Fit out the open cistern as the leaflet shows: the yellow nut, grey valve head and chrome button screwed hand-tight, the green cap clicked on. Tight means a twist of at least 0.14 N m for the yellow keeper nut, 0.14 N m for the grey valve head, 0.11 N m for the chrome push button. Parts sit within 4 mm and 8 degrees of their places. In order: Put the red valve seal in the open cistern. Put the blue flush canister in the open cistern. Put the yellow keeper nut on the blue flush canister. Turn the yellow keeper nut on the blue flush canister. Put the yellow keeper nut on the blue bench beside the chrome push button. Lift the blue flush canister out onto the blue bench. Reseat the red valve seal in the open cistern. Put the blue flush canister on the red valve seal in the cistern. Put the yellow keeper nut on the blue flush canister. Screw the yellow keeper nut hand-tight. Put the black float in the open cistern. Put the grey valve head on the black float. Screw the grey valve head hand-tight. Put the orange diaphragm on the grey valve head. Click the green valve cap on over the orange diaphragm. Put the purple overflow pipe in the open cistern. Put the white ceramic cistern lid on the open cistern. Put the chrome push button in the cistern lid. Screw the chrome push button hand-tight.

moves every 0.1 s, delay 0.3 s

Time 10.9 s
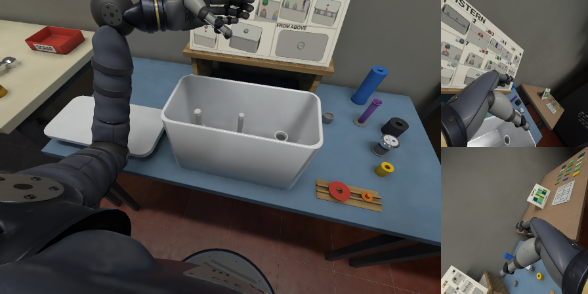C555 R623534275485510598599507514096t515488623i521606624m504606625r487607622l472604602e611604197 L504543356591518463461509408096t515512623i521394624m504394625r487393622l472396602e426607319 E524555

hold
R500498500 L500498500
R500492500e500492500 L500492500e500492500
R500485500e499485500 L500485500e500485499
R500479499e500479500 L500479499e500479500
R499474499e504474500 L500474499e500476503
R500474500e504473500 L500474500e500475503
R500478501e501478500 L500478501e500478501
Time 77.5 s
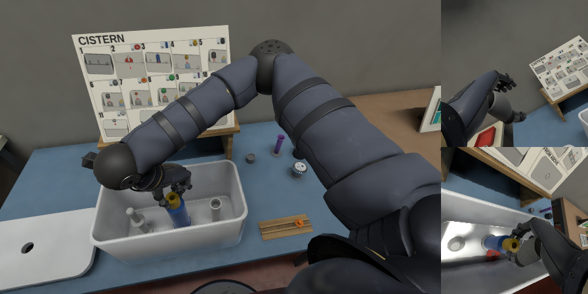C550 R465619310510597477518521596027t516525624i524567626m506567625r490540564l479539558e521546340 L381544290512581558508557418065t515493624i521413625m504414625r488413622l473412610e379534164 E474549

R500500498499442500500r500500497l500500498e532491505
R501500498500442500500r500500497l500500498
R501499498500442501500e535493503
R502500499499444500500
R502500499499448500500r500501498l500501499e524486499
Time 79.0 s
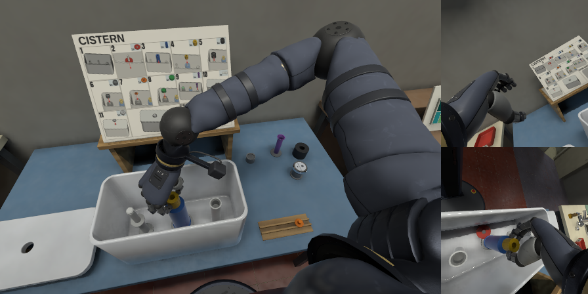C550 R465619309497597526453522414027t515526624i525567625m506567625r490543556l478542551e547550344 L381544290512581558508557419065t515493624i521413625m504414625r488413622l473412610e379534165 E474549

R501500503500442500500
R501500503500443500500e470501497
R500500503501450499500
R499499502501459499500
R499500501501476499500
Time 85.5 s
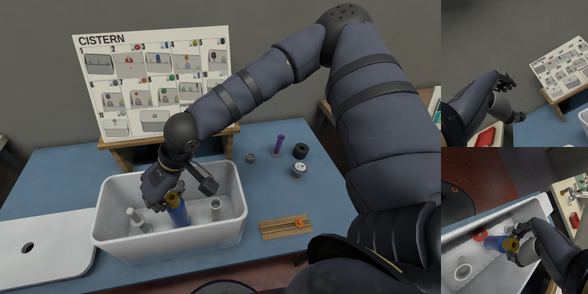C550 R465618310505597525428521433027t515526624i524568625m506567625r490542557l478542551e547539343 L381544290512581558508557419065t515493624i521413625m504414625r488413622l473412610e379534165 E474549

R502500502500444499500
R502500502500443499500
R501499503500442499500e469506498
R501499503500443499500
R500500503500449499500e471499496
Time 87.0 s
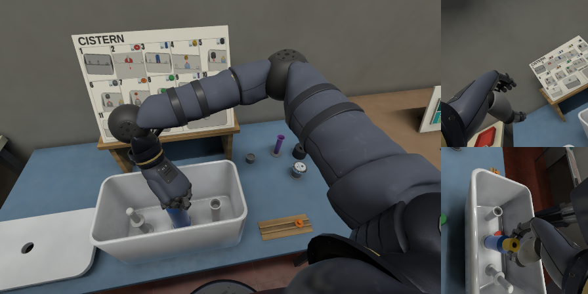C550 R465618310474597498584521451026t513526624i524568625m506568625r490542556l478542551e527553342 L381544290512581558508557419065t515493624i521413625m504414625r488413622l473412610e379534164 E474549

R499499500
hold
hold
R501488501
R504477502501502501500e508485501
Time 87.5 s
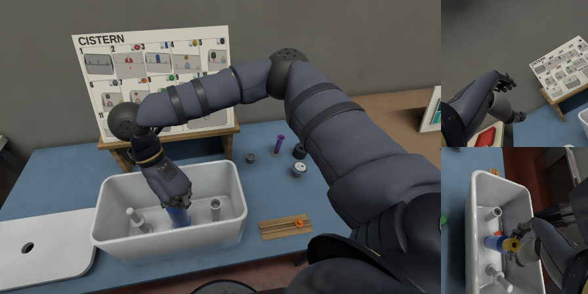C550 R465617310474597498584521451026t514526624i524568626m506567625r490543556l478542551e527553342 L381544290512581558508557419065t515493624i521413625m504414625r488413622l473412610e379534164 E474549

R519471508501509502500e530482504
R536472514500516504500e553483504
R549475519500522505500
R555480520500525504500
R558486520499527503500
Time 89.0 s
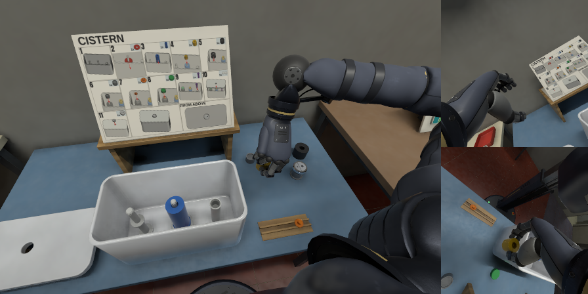C550 R530610331480595524496523403026t514526624i524567626m506567625r490543556l478542551e610554311 L381544290512581558508557419065t515493624i521413625m504414625r488413622l473412610e378534164 E474549

R542544508498520498500
R538547507498518498500
R534550507498516499500
R528552505499513499500
R520551503499510499500
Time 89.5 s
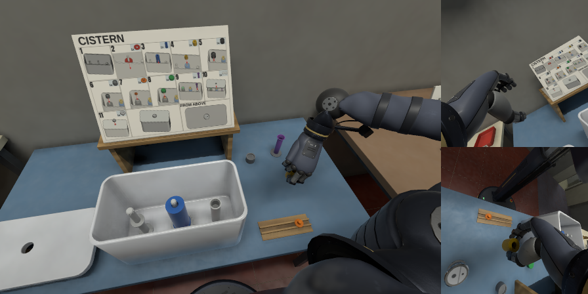C550 R555632336492596526459520411026t514526624i524567626m506567625r490543556l478542551e619555296 L381544290512581558508557419065t515493624i521413625m504414625r488413622l473412610e379534164 E474549

R511543502
R504532501500502500500
R500521500
R500513499
R500506499
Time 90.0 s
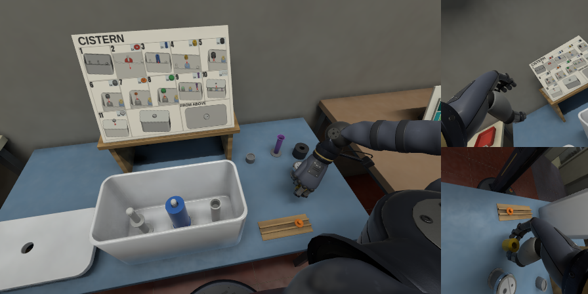C550 R567658338497597524443518420026t514526624i524567626m506567625r490543556l478542551e616557301 L381544290512581558508557419065t515493624i521413625m504414625r488413622l473412610e379534164 E474549

Rt503516496m500494498
R500502500
hold
Rt502513497i498494498m500496498
R500501500t501504499i499498499m500499499
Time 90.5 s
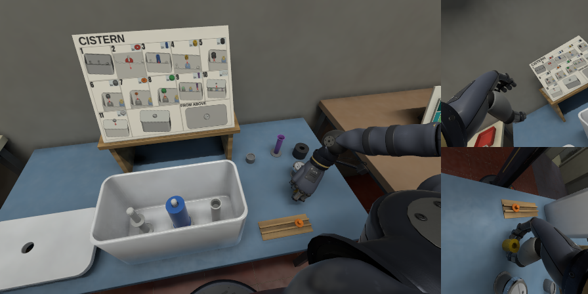C550 R567662338497597524443518420027t514524624i524566625m506566625r490543556l478542551e616558303 L381544290512581558508557419065t515493624i521413625m504414625r488413622l473412610e379534165 E474549

Rt500499500i500501500m500501500
R500500500t500498500i501502500m500502500
R500497500t500497500i500503500m500503500
R500485500t500496500i500504500m500504500
R497472502500501500500t500489500i500512500m500512501r500498504l500498504
R487462509500508499500t501484500i500518500m500518501r500499503l500499503
R475459517499515498500m500515500r500498506l501498506
R464461522498520497500r500499504l500500503
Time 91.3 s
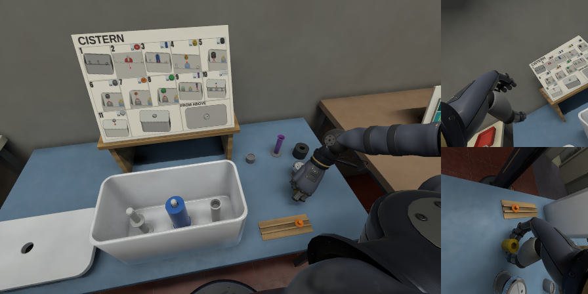C550 R567658338497597524443518420036t514520624i524571625m506571625r490543556l478542551e617557300 L381544290512581558508557418065t515493624i521413625m504414625r488413622l473412610e379534164 E474549

R457464522498522497500t500498500l500500503
R453466519498523498500m500501500r500500502l500500502
R452467515498522499500r500500502
R452468511498522499500r500500502
R451468508498522499500r500500502l501500501
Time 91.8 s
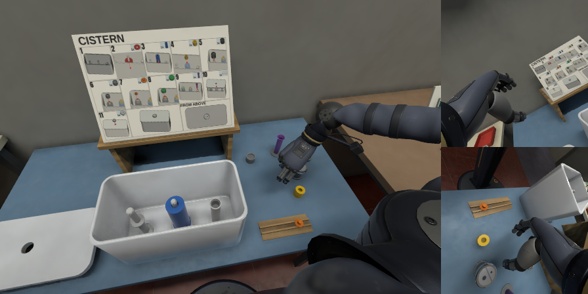C550 R550638347509597521422520441068t515505624i524588625m506588625r490540562l478540557e614556305 L381544290512581558508557418065t515493624i521413625m504414625r488413622l473412610e379534164 E474549

R451469505498522500500r500500502e481496525
R451470502497523500500l500499501e479493525
R451471497497523500500l500499501e477493524
R451472493496522501500e475493524
R452474489495522502500e475491522
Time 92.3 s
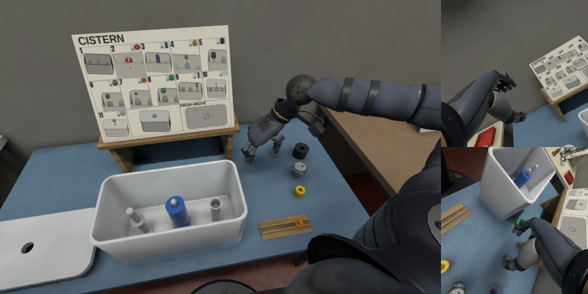C550 R524620352517598512405519476068t515505624i524588625m506588625r490540566l479540559e605555318 L381544290512581558508557419065t515493624i521413625m504414625r488413622l473412610e379534164 E474549

R453476486495523503500
R455479482495523503500
R457482478494523504500
R460486474493523506500
R462490472493522507500
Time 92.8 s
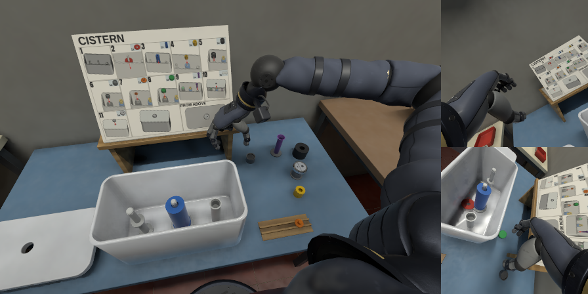C550 R499606346516599496403517516068t515505624i524588625m506588625r490540566l479539560e590551330 L381544290512581558508557419065t515493624i521413625m504414625r488413622l473412610e379534164 E474549

R466495469493521508500e479495511
R469501466494521509500e478499510
R473507464494520510500
R477514463494519511500
R482523464495518511500
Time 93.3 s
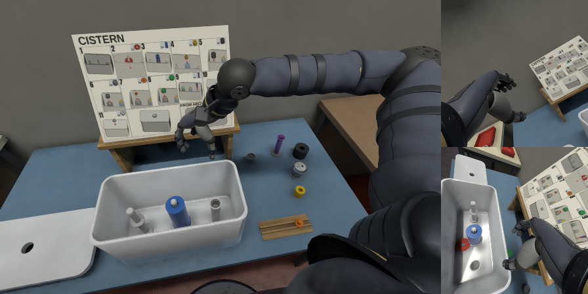C550 R478601331500598481415510551068t515505624i524588625m506588625r490540566l479539560e578549337 L381544290512581558508557418065t515493624i521413625m504414625r488413622l473412610e379534164 E474549

R486531467495515511500
R491532477497510508500
R496528488498505505500
R499516495499502502500
R500506499
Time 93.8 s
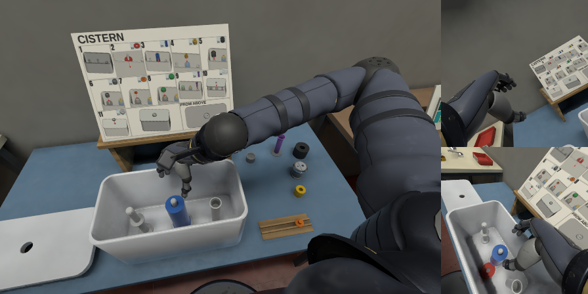C550 R466611312475594475433502574068t515505624i524588625m506588625r490540566l479539560e567562340 L381543290512581558508557418065t515493624i521413625m504414625r488413622l473412610e379534165 E474549

hold
hold
R500510499
R501521499
R501525499e500514496
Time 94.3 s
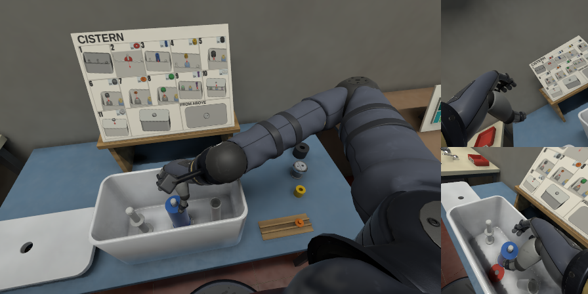C550 R465617310472593475436501576068t515505624i524588625m506588625r490540566l479539560e567566340 L381543290512581558508557419065t515493624i521413625m504414625r488413622l473412610e379534165 E474549

R500523500e500511497
R500521500
R500519500
R500511500
hold
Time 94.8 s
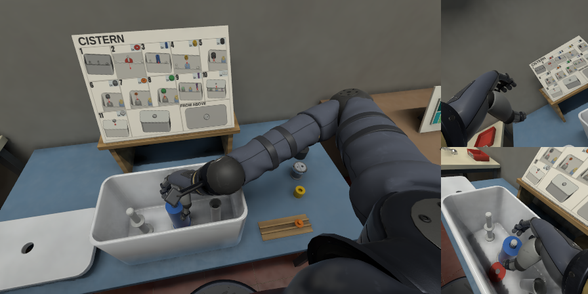C550 R465630310472593475435501576068t515505624i524588625m506588625r490540566l479539560e567574338 L381544290512581558508557419065t515493624i521413625m504414625r488413622l473412610e379534164 E474549

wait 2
R500501500t500508500i500491500m500492500
R500502501t500512500i500487500m500488500
Rt500512500i500488500m500488500
Rt500510500i500495500m500489500
Rt500499500i499500500m500500499
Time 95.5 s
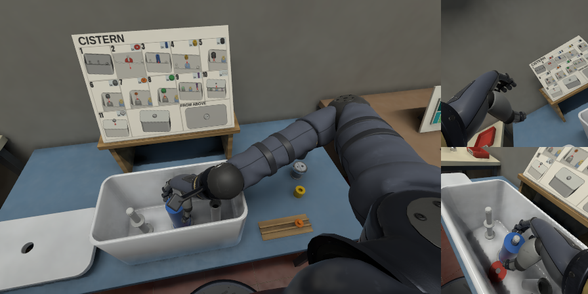C550 R465633310472593475436501576059t515509624i524582625m506584625r490540566l479539560e567576338 L381544290512581558508557419065t515493624i521413625m504414625r488413622l473412610e379534164 E474549

Rt501507499i499496500m500497499r500500499l500500499
Rt501517497i499492499m500493498r500500497l501500497
Rt501523496i499489498m500490498
R500499499t501521496r500500497l501501497
R500495499t501523495i499486497m499487497r500500497l501500497
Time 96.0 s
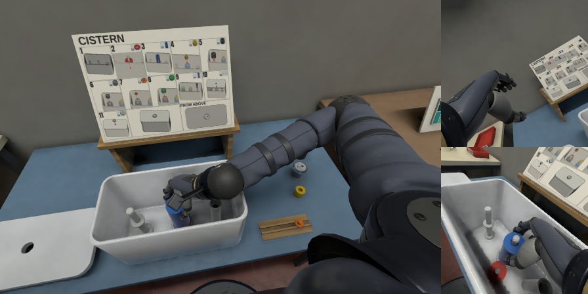C550 R465633310472593475436501576045t515516624i524576626m506577625r490540565l479539559e567576338 L381544290512581558508557419065t515493624i521413625m504414625r488413622l473412610e379534164 E474549

R500489500r500500497l500500498
R501480500i499487498r500500497l500500498
R501473500m500488497r500500497l500500498
R501469500e499478505
R500468500r500501498l500501498
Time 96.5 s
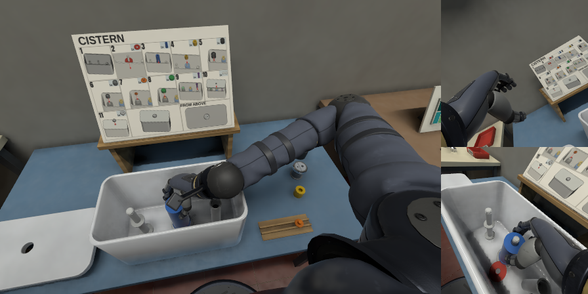C550 R465630310472593475436501576043t515517624i524574625m506576625r490540560l479539555e567574338 L381544290512581558508557419065t515493624i521413625m504414625r488413622l473412610e379534164 E474549

R500467500
R500467500500500500500
R500467500t502524495r499501499l500501499
R500467500e499476502
R500466500
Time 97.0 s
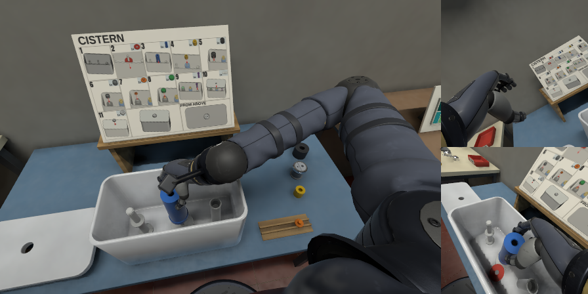C550 R466613310472593476436501577043t515517624i524574626m506576625r491541557l479540552e567563340 L381544290512581558508557419065t515493624i521413625m504414625r488413622l473412610e379534164 E474549

R500467500r500502499l500501500
R500470499
R500474500
R500484500
hold
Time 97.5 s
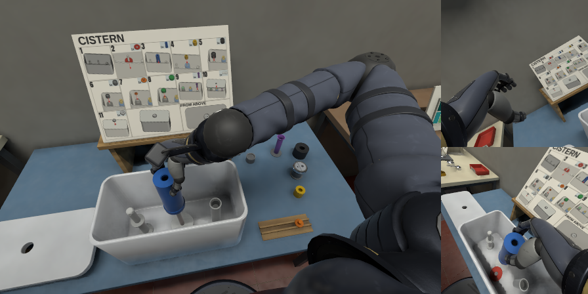C550 R466596310472593476436501577043t515517624i524574626m506576625r490542556l478542551e567551341 L381544290512581558508557419065t515493624i521413625m504414625r488413622l473412610e379534164 E474549

hold
hold
hold
R500489500
R501477502
R505468510498499497500e510478495
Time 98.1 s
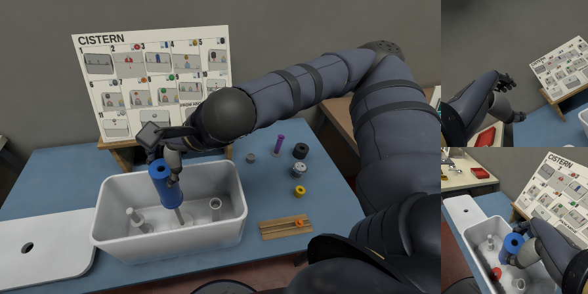C550 R465590310472593476436501577043t515517624i524574626m506576625r490543556l478542551e567549341 L381544290512581558508557419065t515493624i521413625m504414625r488413622l473412610e379534164 E474549

R512467519495497492500
R523471530493494487500
R534480536491491484500
R545490534490490484500
R552499527491489485500
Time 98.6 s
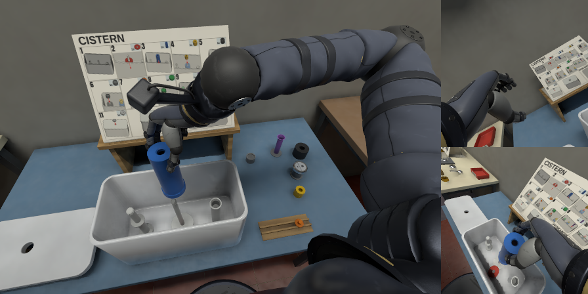C550 R469577315480594471434510574043t515517624i524574626m506576625r490543556l478542551e573540338 L381544290512581558508557419065t515493624i521413625m504414625r488413622l473412610e379534165 E474549

R557509519494490489500
R559517512497492494500
R558524508500494499500
R555530506503495504500
R550538506504497509500
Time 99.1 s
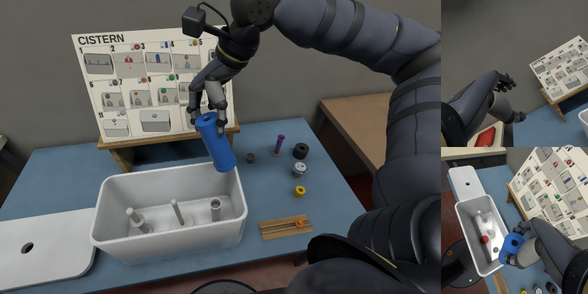C550 R497575329509590456428536559043t515517624i524574626m506576625r490543556l478542551e591546329 L381544290512581558508557419065t515493624i521413625m504414625r488413622l473412610e379534164 E474549

R545544508505498511500
R538549510505499512500
R532553510505500513500
R524557510504501512500
R518559510504501510500
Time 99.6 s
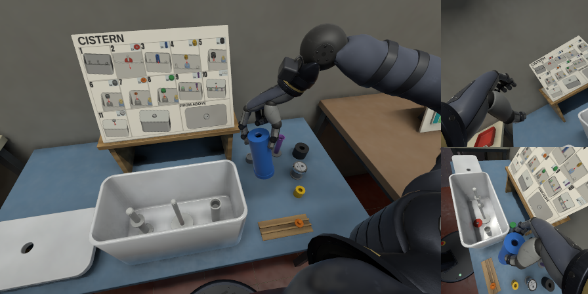C550 R523595334500593462420523556043t515517624i524574626m506576625r490543556l478542551e616554302 L381544290512581558508557419065t515493624i521413625m504414625r488413622l473412610e378534164 E474549

R512559508503500507500
R507556506502500504500
R503547503501500502500
R501535501
R500523500
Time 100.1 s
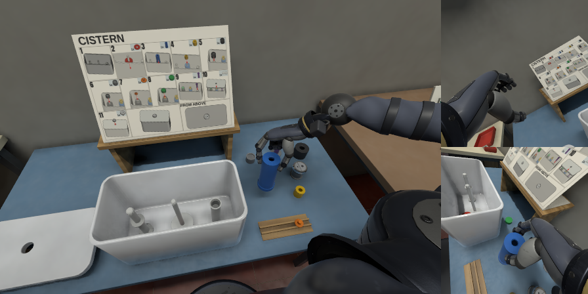C550 R533626339483593468418505557043t515517624i524574626m506576625r490543556l478542551e619554296 L381544290512581558508557419065t515493624i521413625m504414625r488413622l473412610e379534164 E474549

R499514499
hold
R500502500
hold
R501502500
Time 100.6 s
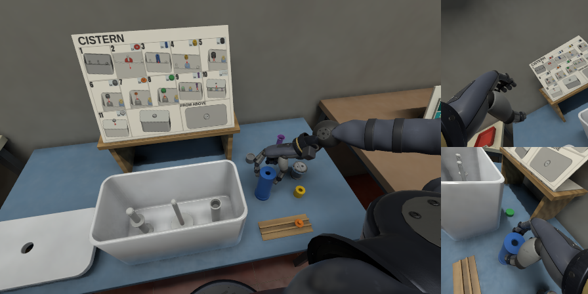C550 R533640339482593468418503557043t516517625i524573626m506575625r490543556l478542551e617556300 L381544290512581558508557419065t515493624i521413625m504414625r488413622l473412610e379534165 E474549

R501502500500500500500t500518497i498491498m500491498 L501501502500501500500
Rt500506499i499497499m500497499 L504508505499507501500
R500501500t500499500i500501500m500501500 L509515510499513502500
R499500500t500498500i500502500m500502500 L518521514499520502500
R499497500t500498500i500503500m500504500 L527524516499525503500
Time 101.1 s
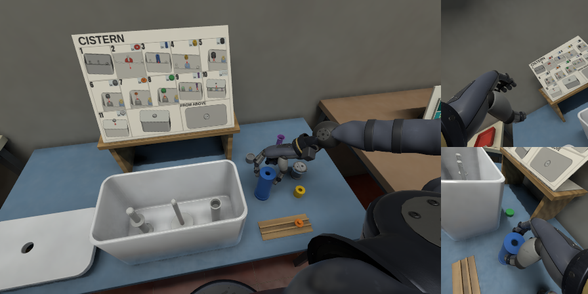C550 R533640340481593469418502557044t516516625i524574625m506575625r490543556l478542551e617556300 L382545291514581557505557418065t515493624i521413625m504414625r488413622l473412610e377537166 E474549

R500486500t500497500i500504500m500504500 L537521515498528504500
R501472500t500490500i500513500m500511500r500498504l501498503 L542518512497528506500
R500461500500498499500t499488500i500514500m500512500r500499504l500499503 L545516509494525509500
R497455499500494497500t499492500r500498506l500499504 L545515508491522512500
R491452496501486491500r500500504 L542516507488519516500
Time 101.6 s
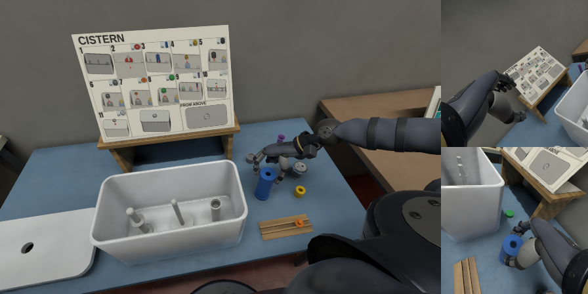C550 R533634339482593469418503557057t516510625i524581626m506582625r490542557l478541552e619554297 L399556297531584544464553423065t515493624i521413625m504414625r488413622l473412610e365556185 E474549

R485452493501479486500r500500503 L538519507485515518500
R478455488502476481500r500500502l500500502 L535522506483511520500e501496565
R472459481503475479500t500501500r500500502 L533525504482509522500e505488562
R468463475505475478500r500500502l500500502 L530527501481508523500e511487563
R465468471506475477500e444494562 L527529498481507524500
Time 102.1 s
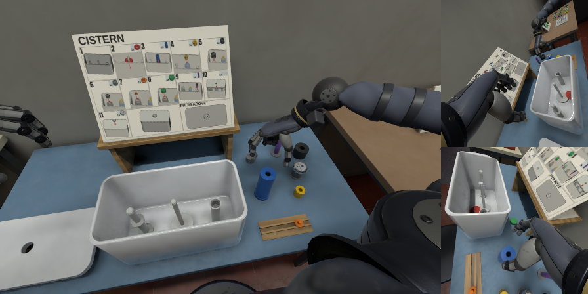C550 R528610336508595470408519533074t515502625i524591625m506591625r490541563l478540556e615555304 L420567300514598513429519432065t515493624i521413625m504413625r488413622l473412610e361565220 E474549

R464473467509476477500r500499501 L525531494481508524500
R464478464511476478500r500499501l501499501 L523531490481510524500
R468485461513476480500e417479542 L521531487481511523500e525487546
R473491461513476483500e417475529 L519530484482511522500e523478539
R482499469511479488500l500499501e437477516 L514524484485509518500e520476529
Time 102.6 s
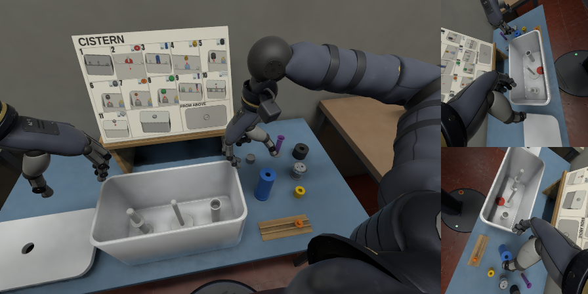C550 R511593319558582502418558496074t515502625i524591625m506591625r490540566l478540559e584552334 L433585296465591477424458450065t515493624i521413625m504413625r488413622l473412610e370559251 E474549

R490505479508485493500e459480506 L509517487489507513500e515481521
R497505489504492498500e481488501 L505509493494504506500e510490510
hold
L501500500500500500500
hold
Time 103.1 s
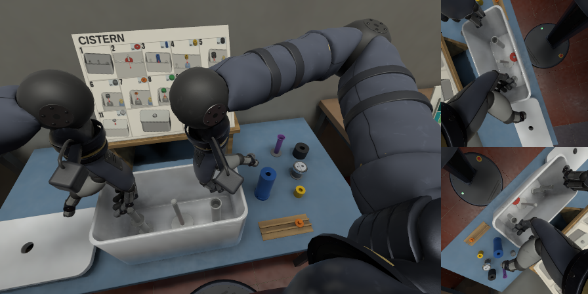C550 R504592309565569532432571485074t515502625i524591625m506591625r490540566l478539560e555540342 L438593290440572465433431471065t515493624i521413625m504413625r488413622l473412610e380549265 E474549

Rt500507500i497502500m498508500r500497501l502499501 L500500500
Rt500521500i497510498m498510499r499501505l501501504
Rt497519500i499510498m498510499r499501505l500500504
Rt499521498i501510498m499510499r499501505l499500505
Rt502522496i502510498m500510499r499501505l499501505
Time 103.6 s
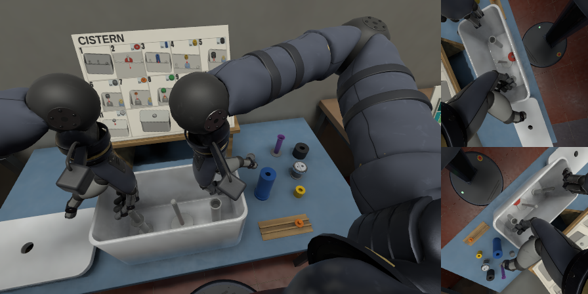C550 R504592309565570531431571485070t515511625i522595625m505598625r490539568l479538561e555540342 L438593290440572465433431471065t515493624i521413625m504413625r488413622l473412610e380549265 E474549

Rt504521495i501510497m500510498r499502505l499501505
Rt504520494i501509497m500509498r499502505l499501505
Rt504519492i501509496m500507498r500502505l499502505
Rt504518491i501509496m500505499r500502505l499502505
Rt503516491i501509495m500504499r500503505l500502505
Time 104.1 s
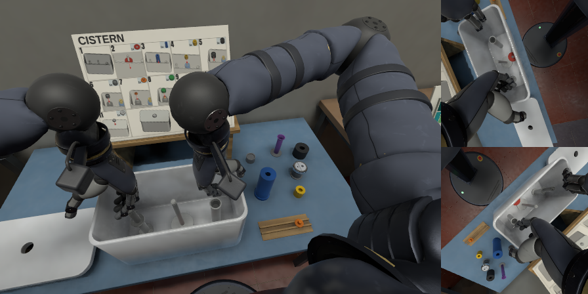C550 R504592309565570531431571485053t517544620i524612621m504614622r488541577l477539570e555540342 L438593290440572465433431471065t515493624i521413625m504413625r488413622l473412610e380549265 E474549

Rt503514492i501509495m500503500r500503505l500503504
Ri500508495m500503500r500503505l500503504
Ri500507495r500503505l500503504
Rm500503500r500504505l500503504 Lt500492500i500494500m500492500r500492500l500495498
Ri501504497m500503500r500504505l500504504 Lt499482500m500490500r500490499l501495498
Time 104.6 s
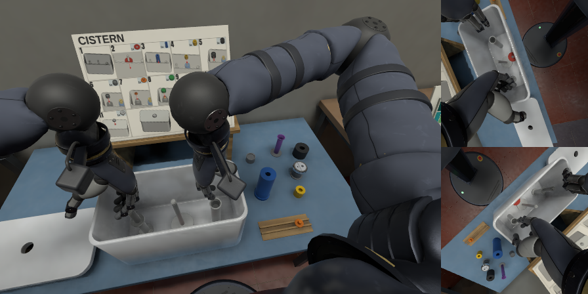C550 R504592309565570531431571485040t522569607i525626613m504621621r488546585l476543577e555540342 L438593290440572465433431471065t515493624i521413625m504413625r488413622l473412610e380549265 E474549

Ri501505496m500503500r500504505l500504504 Lt498482500i501490499m500490500r500490499
Rm500503500r500505505l500504504 Lt500478496i502490498m500490499r500491499
Ri500503497m500502499r500505505l500504504 Lt502478495i502490498m500490499l500496499
Ri500503497r500505504l500505504 Lt503479494i501490497m500491499r500495499
Rt502499501i500503497r500505504l500505504 Lt504481493i501490497m500494500r500496500l499495498
